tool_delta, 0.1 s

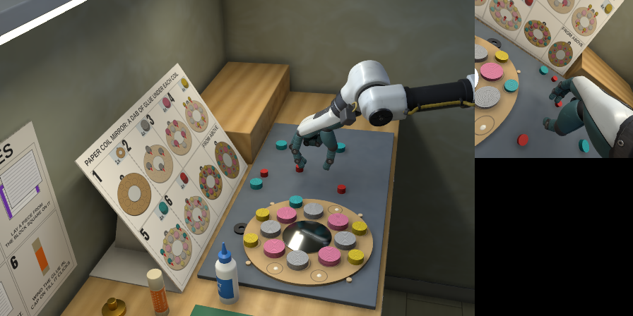R 128 620 959, 0 100 0, -92 0 39, 39, tips 15 20 124, 24 74 125, 7 74 125, -9 40 66, -22 39 60. Base. Camera 684, -4 53 85, 100 7 0

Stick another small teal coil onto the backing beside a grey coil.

R457494499500500520503t500498500i500502500m500501500r500500500l501500499 B500500500
